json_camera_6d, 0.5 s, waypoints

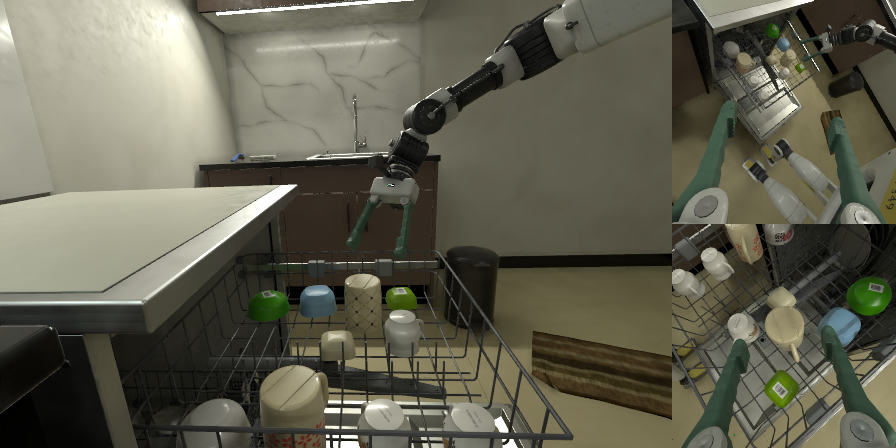R 84 49 675, -34 89 -30, -81 -12 58, 100. L 200 -223 -5, -16 55 82, 71 -51 48, 124. Camera 952, -4 -97 -25
{"right": {"position": [0.084, 0.049, 0.675], "rotation": [-0.479, -0.441, -0.759, -0.808, -0.118, 0.578], "gripper": 0.100}, "left": {"position": [0.200, -0.223, -0.005], "rotation": [-0.682, -0.662, 0.311, 0.714, -0.512, 0.477], "gripper": 0.124}}

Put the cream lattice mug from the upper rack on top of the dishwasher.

{"right": {"position": [0.053, 0.141, 0.653], "rotation": [-0.478, -0.438, -0.761, -0.808, -0.119, 0.577], "gripper": 0.100}, "left": {"position": [0.200, -0.223, -0.005], "rotation": [-0.682, -0.662, 0.310, 0.714, -0.512, 0.477], "gripper": 0.124}}
